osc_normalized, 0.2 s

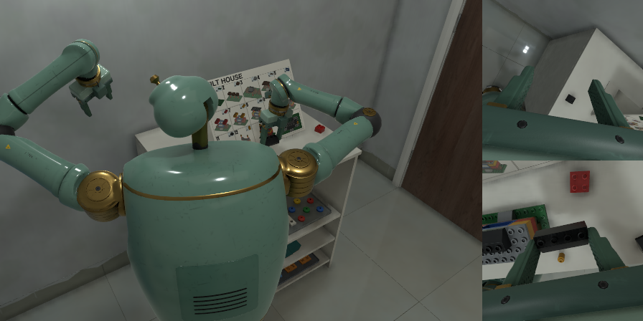R 519 -290 113, 6 11 -99, 38 -92 -8, 63. L 507 268 318, 43 0 -90, 61 -74 29, 73. Base. Camera -614 73 926, 77 -17 -61, -21 -98 2

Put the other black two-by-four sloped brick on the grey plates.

[-0.152, 0.203, 0.082, 0.035, -0.011, -0.026, 0.04, 0.000, 0.000, 0.000, 0.000, 0.000, 0.000, -0.33, 0.000, 0.000, 0.000]
